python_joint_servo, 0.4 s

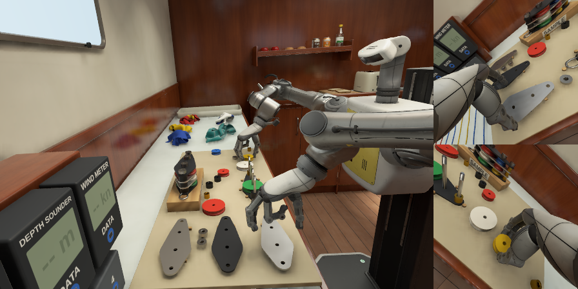R joints 72 85 -61 133 -111 68 -119, 486 -231 854, 0 0 -100, 98 18 0, 39, tips 14 22 134, 26 77 135, 7 77 135, -11 44 67. L joints 115 101 -108 131 -105 56 -121, 479 321 899, 3 0 -100, -100 0 -3, 88, tips 10 1 134, 26 -103 136, 7 -103 135, -11 -43 71. Torso joints 531. Base. Camera 593 818 1269, 3 -95 -32, -100 -1 -6
right.servo_j([1.262, 1.477, -1.069, 2.313, -1.941, 1.185, -2.069])
right.gripper.move(0.039)
right.move_thumb(0.014, 0.022, 0.134)
right.move_index(0.026, 0.077, 0.135)
right.move_middle(0.007, 0.077, 0.135)
right.move_ring(-0.011, 0.044, 0.067)
left.servo_j([2.005, 1.769, -1.890, 2.286, -1.829, 0.985, -2.120])
left.gripper.move(0.088)
left.move_thumb(0.010, 0.001, 0.134)
left.move_index(0.026, -0.103, 0.136)
left.move_middle(0.007, -0.103, 0.135)
left.move_ring(-0.011, -0.043, 0.071)
torso.move(0.531)
base.move(0.000, 0.000, 0.000)

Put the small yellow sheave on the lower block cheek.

right.servo_j([1.433, 1.383, -1.039, 2.270, -1.817, 1.329, -2.035])
right.gripper.move(0.024)
right.move_thumb(0.016, 0.042, 0.130)
right.move_index(0.025, 0.068, 0.133)
right.move_middle(0.007, 0.069, 0.133)
right.move_ring(-0.011, 0.045, 0.062)
left.servo_j([2.004, 1.768, -1.890, 2.285, -1.829, 0.984, -2.120])
left.move_thumb(0.010, 0.002, 0.134)
left.move_index(0.026, -0.103, 0.135)
